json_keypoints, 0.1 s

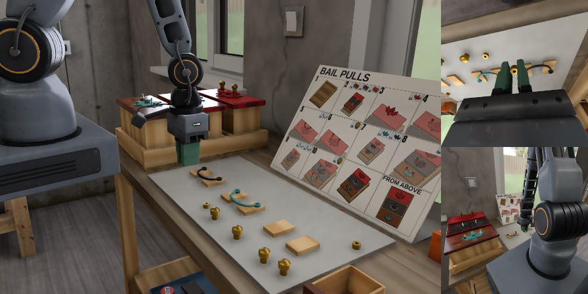R 318 -139 94, 0 0 -100, 12 99 0, 13. Base. Camera -81 -795 376, 56 76 -32, 80 -60 0
{"arm": {"points": [317.9, -138.4, 214.1, 316.3, -155.2, 94.2, 320.3, -122.6, 94.0]}, "base": [0.0, 0.0, 0.000]}

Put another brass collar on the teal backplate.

{"arm": {"points": [330.3, -94.9, 258.6, 328.7, -104.7, 138.5, 331.0, -84.8, 138.6]}}
